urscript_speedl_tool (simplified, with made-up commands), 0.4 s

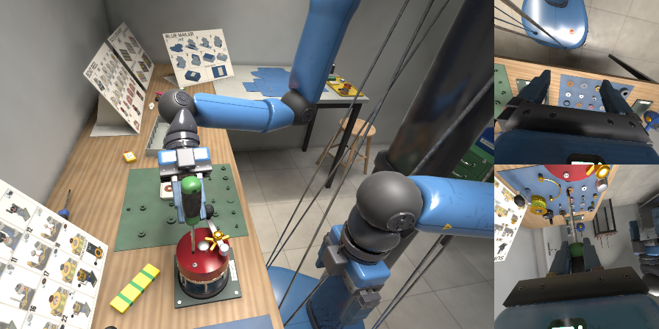R -66 380 331, 25 55 -80, 95 1 30, 26. L 202 453 244, 0 100 0, 21 0 -98, 94. Base. Camera 645, 6 61 79, 100 -9 0

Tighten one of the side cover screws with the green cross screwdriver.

right: speedl(in_tool([0.016, 0.001, 0.027, -0.01, 0.00, -0.01]), a=5)
right: rq_move(255)
left: speedl(in_tool([0.000, 0.000, 0.000, 0.00, 0.00, 0.00]), a=5)
left: rq_move(0)
set_base([0.000, 0.000, 0.000])
